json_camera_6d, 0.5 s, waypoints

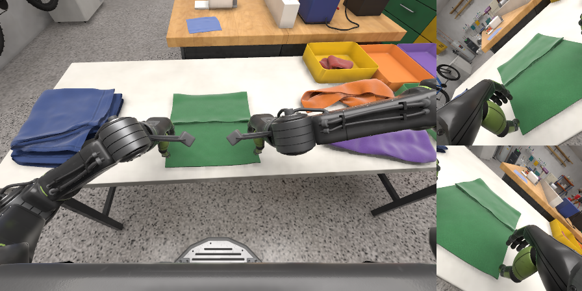R 107 -9 551, -1 51 86, -10 -86 51, 44, tips 15 17 124, 21 76 125, 4 76 125, -13 76 121, -28 78 109. L -146 0 544, 0 51 86, 0 86 -51, 44, tips 15 -17 124, 21 -76 126, 4 -76 125, -13 -77 122, -27 -79 110. Base. Head 0 55. Camera 509, 0 -57 -82
{"right": {"position": [0.107, -0.009, 0.551], "rotation": [-0.995, 0.077, -0.057, -0.095, -0.856, 0.508], "gripper": 0.044, "thumb": [0.015, 0.017, 0.124], "index": [0.021, 0.076, 0.125], "middle": [0.004, 0.076, 0.125], "ring": [-0.013, 0.076, 0.121], "little": [-0.028, 0.078, 0.109]}, "left": {"position": [-0.146, 0.000, 0.544], "rotation": [1.000, 0.003, -0.003, -0.004, 0.860, -0.511], "gripper": 0.044, "thumb": [0.015, -0.017, 0.124], "index": [0.021, -0.076, 0.126], "middle": [0.004, -0.076, 0.125], "ring": [-0.013, -0.077, 0.122], "little": [-0.027, -0.079, 0.110]}, "base": [0.000, 0.000, 0.000], "head": [-0.001, 0.960]}

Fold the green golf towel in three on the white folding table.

{"right": {"position": [0.108, 0.017, 0.552], "rotation": [-0.995, 0.077, -0.057, -0.096, -0.813, 0.574], "gripper": 0.043, "thumb": [0.015, 0.018, 0.124], "index": [0.021, 0.076, 0.125], "middle": [0.004, 0.076, 0.125], "ring": [-0.013, 0.076, 0.121], "little": [-0.028, 0.078, 0.109]}, "left": {"position": [-0.142, 0.024, 0.545], "rotation": [1.000, 0.007, -0.007, -0.010, 0.821, -0.570], "gripper": 0.042, "thumb": [0.015, -0.018, 0.124], "index": [0.021, -0.075, 0.126], "middle": [0.004, -0.076, 0.125], "ring": [-0.013, -0.076, 0.122], "little": [-0.027, -0.078, 0.110]}, "base": [0.000, 0.000, 0.000], "head": [-0.001, 0.959]}
